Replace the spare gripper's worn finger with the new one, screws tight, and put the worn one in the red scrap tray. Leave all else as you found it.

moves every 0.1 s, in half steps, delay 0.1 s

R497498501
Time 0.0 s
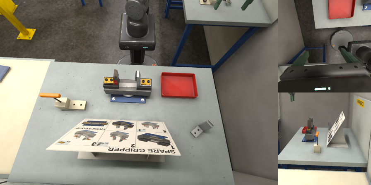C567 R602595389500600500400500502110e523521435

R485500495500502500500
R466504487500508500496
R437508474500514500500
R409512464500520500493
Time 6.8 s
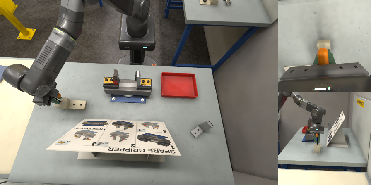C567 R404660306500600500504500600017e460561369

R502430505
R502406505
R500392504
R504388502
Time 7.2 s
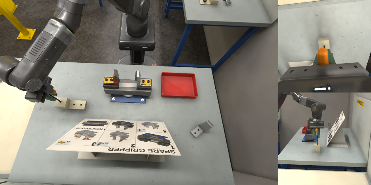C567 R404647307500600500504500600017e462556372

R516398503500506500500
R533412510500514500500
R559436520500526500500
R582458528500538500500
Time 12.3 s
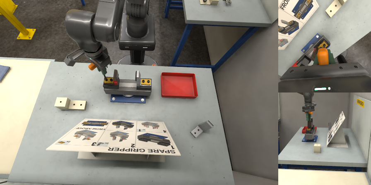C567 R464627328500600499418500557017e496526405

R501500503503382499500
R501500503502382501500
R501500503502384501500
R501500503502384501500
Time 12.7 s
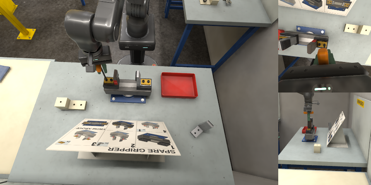C567 R464627328500600499404500471017e496526405

R500498504502382501500
R500498504500382500500
R501498503500384500500
R501498503502384501500
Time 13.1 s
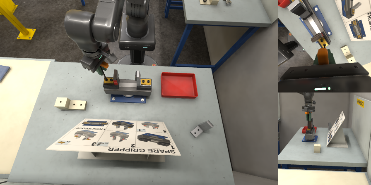C567 R465626328500600499462500407017e496526405

R501498503502382501500
R501498503500382500500
R503498503500384500500
R503498503500384500500
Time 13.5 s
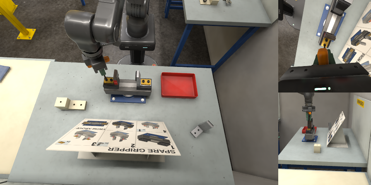C567 R465626328500600500549500413017e496526405

R503496503500392500500
R503490503500432500500
R503482503501484498500
R501484503501546498500
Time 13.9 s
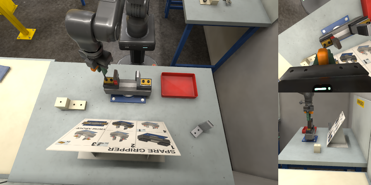C567 R465625328499600500591500458017e496526405

R499492502500594500500
R499500502500614500500
R499500502500616500500
R499498502500616500500
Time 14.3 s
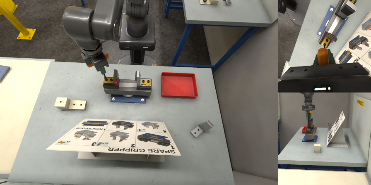C567 R465624328500600500543500410017e496526406

R499498502500616500500
R500498504500616500500
R500498504500618500500
R499498502500618500500
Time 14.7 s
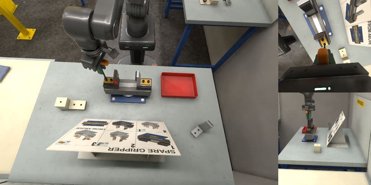C567 R464624328500600500456500410017e496526406

R501500503500616500500
R501500503500616500500
R501498503500618500500
R501498503500618500500
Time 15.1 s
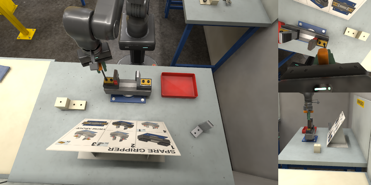C567 R464624328500600500402500478017e496526406

R501498503500616500500
R501498503500616500500
R503498503500616500500
R503498503498618499500
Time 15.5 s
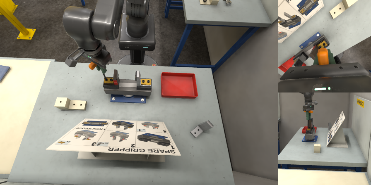C567 R464624329500600500422499562017e496526406

R503498503498618499500
R501498503500616500500
R502498501500616500500
R502498501500618500500
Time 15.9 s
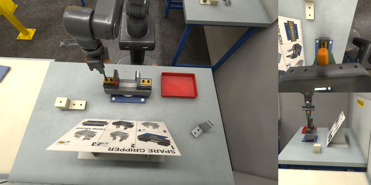C567 R464624329500600500500500600017e496526406

R501498503500618500500
R499498502500616500500
R502500501500608500500
R502508501500568500500
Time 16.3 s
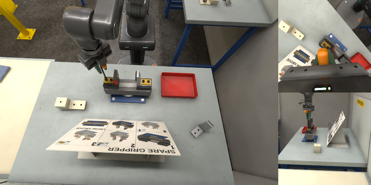C567 R465624329500600500577499563017e496526406

R501516503
hold
R501510503499500502500
hold
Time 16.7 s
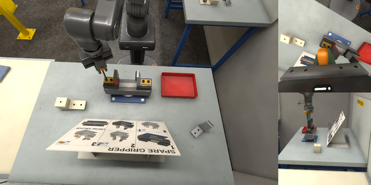C567 R465625329500600500588500547017e496526406

hold
R502502501
R500496500
R500502500
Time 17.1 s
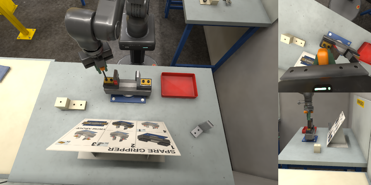C567 R465625329500600500589500546017e496526406

R502510501
hold
R503502503501500498500
hold
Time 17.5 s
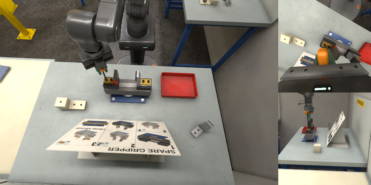C567 R465626328499600500588501547017e496526405

hold
R501500503501450498500
R501500503501400498500
R501500503500384500500
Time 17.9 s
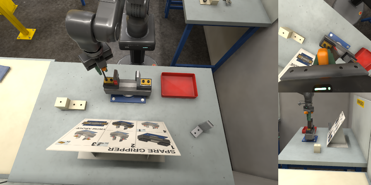C567 R465626328500600500573500568017e496526405

R501500503500384500500
R501500503502382501500
R501500503502382501500
R499500502500384500500
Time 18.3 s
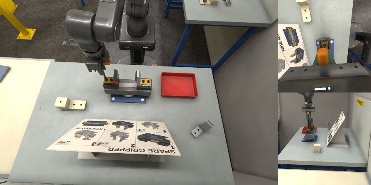C567 R465626328500600500493500600017e496526405

R498500504501384498500
R498500504502382501500
R501500503501382503500
R500500504502384501500
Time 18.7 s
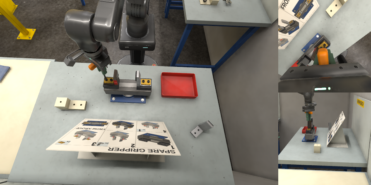C567 R464626328500600500418500557017e496526405

R498500504500384500500
R498500504500382500500
R499500502501382503500
R499500502501384503500
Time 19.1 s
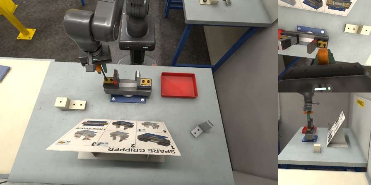C567 R464626328501600499404500471017e496526405

R499500502502384501500
R499500502500384500500
R501500503499382502500
R501500503499382502500
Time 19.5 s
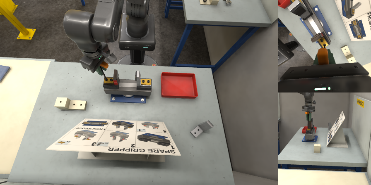C567 R465626328501600500462500407017e496526405

R501500503499384502500
R501500503500384500500
R499500502502382501500
R501500503502382501500
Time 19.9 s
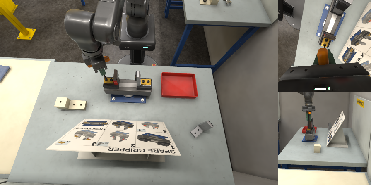C567 R465626328500600500549500413017e496526405

R501498503500392500500
R501490503500434500500
R501482503500486500500
R501482503500546500500
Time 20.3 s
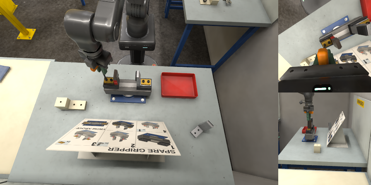C567 R465625328500600500591500458017e496526405

R498492504500594500500
R499500502500612500500
R501500503500616500500
R501498503500618500500
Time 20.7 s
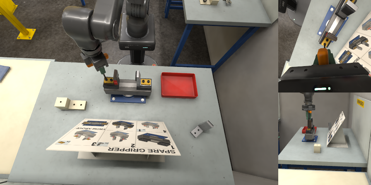C567 R465624328500600500543500410017e496526406

R501498503500616500500
R499498502500616500500
R501498503500618500500
R501498503500618500500
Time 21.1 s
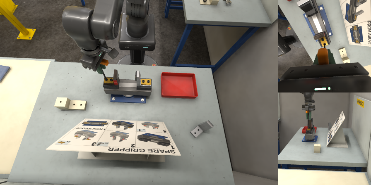C567 R464624328500600500456500410017e496526406

R501500503500616500500
R501500503500616500500
R501500503500616500500
R501498503500616500500
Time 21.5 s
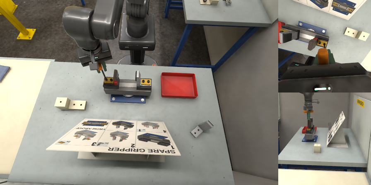C567 R464624328500600500402500478017e496526406

R501498503500618500500
R501498503500618500500
R501498503500616500500
R502498501500616500500
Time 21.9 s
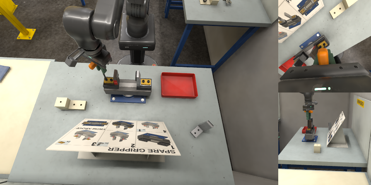C567 R464624328500600500422500562017e496526406

R502498501498618499500
R502498501498618499500
R501498503500616500500
R501498503500616500500
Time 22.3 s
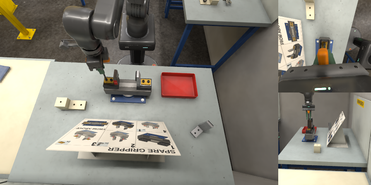C567 R464624328500600500500500600017e496526406

R501498503500618500500
R501498503500618500500
R500500500500608500500
R500508500500566500500
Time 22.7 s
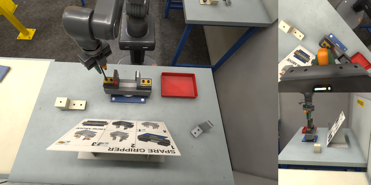C567 R464624329500600500578500563017e496526406

R499514502499524502500
R501510503
hold
hold
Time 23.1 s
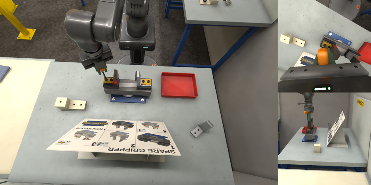C567 R464626328500600500589500546017e496526405

R501500503500450500500
R501500503500400500500
R501500503500384500500
R501500503502384501500
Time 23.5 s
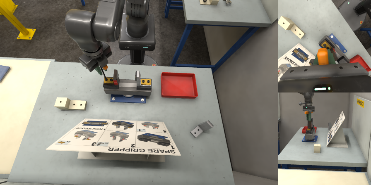C567 R464626328500600499557501582017e496526405

R501500503502382501500
R500500504502382501500
R500500504501384498500
R500500504503384499500
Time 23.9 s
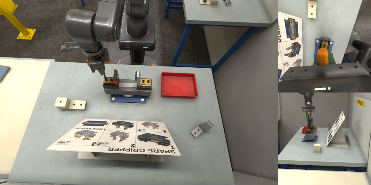C567 R464626328500600499471501596017e496526405

R501500503502382501500
R501500503502382501500
R501500503500384500500
R500500504500384500500
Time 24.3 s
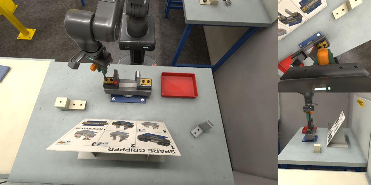C567 R464626328500600500407500537017e496526405

R501500503502382501500
R501500503502382501500
R500500504502384501500
R500500504500384500500
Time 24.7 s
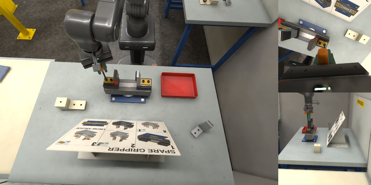C567 R465626328500600500413500451017e496526405

R498500504500384500500
R499500502502382501500
R499500502502382501500
R501502503499384502500
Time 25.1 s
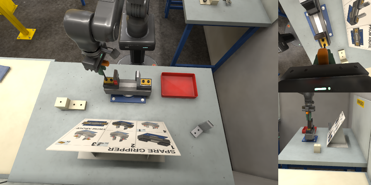C567 R465626328500600500484500401017e496526405

R500502504499384502500
R501502503500382500500
R501502503502382501500
R501500503502392501500
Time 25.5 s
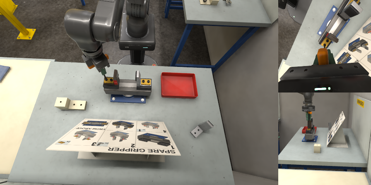C567 R465626328500600500567499426017e496526405

R501492503500434500500
R500484504500484500500
R500482504500546500500
R501492503500594500500
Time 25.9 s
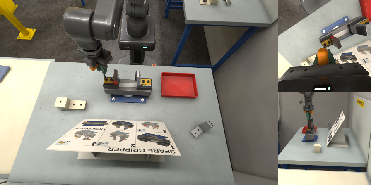C567 R465624329500600500588500452017e496526406

R500498500500614500500
R499498502500616500500
R501498503500616500500
R501500503500616500500
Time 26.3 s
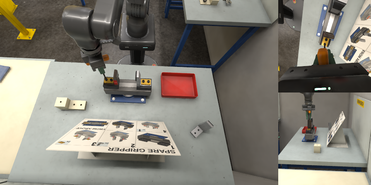C567 R464624328500600500522500402017e496526406

R501500503500616500500
R501498503500618500500
R501498503500618500500
R501498503500616500500
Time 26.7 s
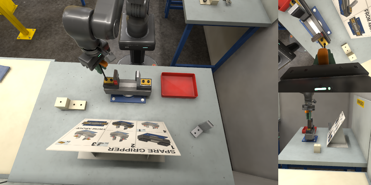C567 R464624328500600500437500422017e496526406

R501498503500616500500
R502498501500618500500
R502498501500618500500
R502498501500616500500
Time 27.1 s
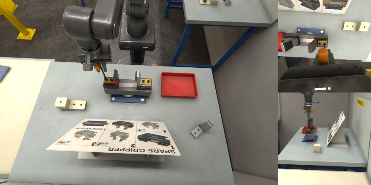C567 R464624328500600500400500500017e496526406

R501498503500616500500
R501500503498616499500
R501500503498618499500
R502498501500618500500
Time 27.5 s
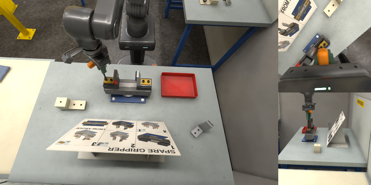C567 R464624328500600500437500578017e496526406

R500498500500616500500
R499498502500616500500
R501498503500618500500
R501498503500618500500
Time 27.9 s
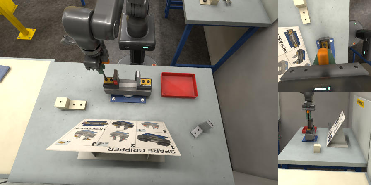C567 R464624328500600500522500598017e496526406

R501498503500616500500
R499498502499608502500
R500506500499568502500
R500516500
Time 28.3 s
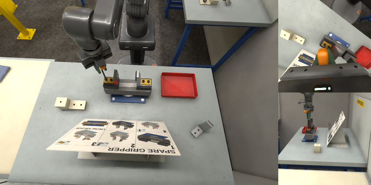C567 R464624328500600500586500550017e496526406

hold
R501502503500500500500
hold
hold
R499500502500450500500
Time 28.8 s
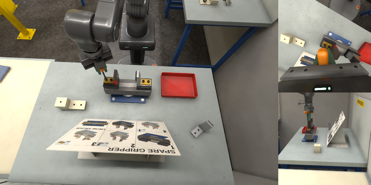C567 R464626328500600500588500547017e496526405

R499502502500400500500
R501502503500386500500
R501500503500384500500
R501500503500382500500
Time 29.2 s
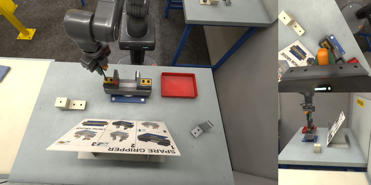C567 R464626328500600500547500588017e496526405

R501500503500382500500
R501500503500384500500
R501500503502384501500
R501500503502384501500
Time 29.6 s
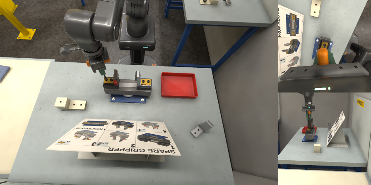C567 R464626328500600500461501592017e496526405

R500500504500382500500
R500500504500382500500
R500500504500384500500
R500500504502384501500
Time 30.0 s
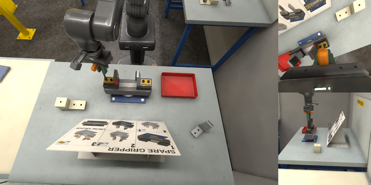C567 R464626328500600499404501526017e496526405

R500500504501382503500
R501500503501382503500
R499500502502384501500
R499500502502384501500
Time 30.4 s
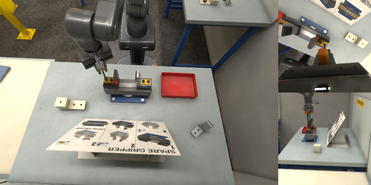C567 R465626328500600499419499441017e496526406

R501500503500382500500
R501500503500382500500
R501500503500384500500
R501500503500384500500
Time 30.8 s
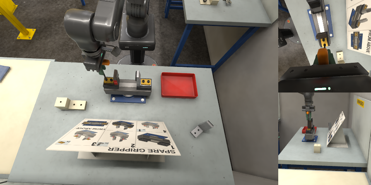C567 R465626328500600500495500400017e496526405

R501500503500382500500
R501500503500382500500
R501498503500392500500
R501492503500434500500
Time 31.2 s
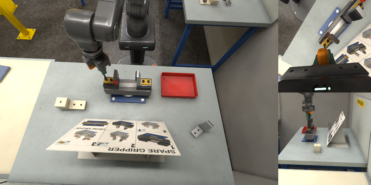C567 R465626328500600500575500434017e496526405

R499484502500486500500
R499484502500546500500
R501492503500594500500
R501498503500612500500
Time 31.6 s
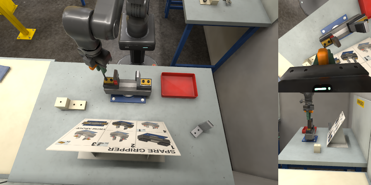C567 R464624328500600500583500445017e496526406

R501498503500616500500
R499498502500618500500
R499496502500616500500
R501498503500616500500
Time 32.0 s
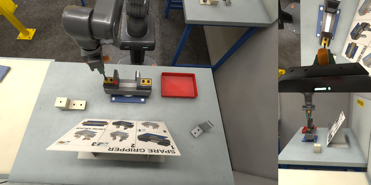C567 R464623328500600500510500401017e496526406

R502498501500616500500
R502500501500616500500
R501500503500618500500
R501498503500618500500
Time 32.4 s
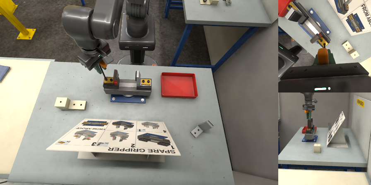C567 R464623328500600500429500429017e496526406

R501496503500616500500
R501498503500616500500
R502498501500618500500
R502500501500618500500
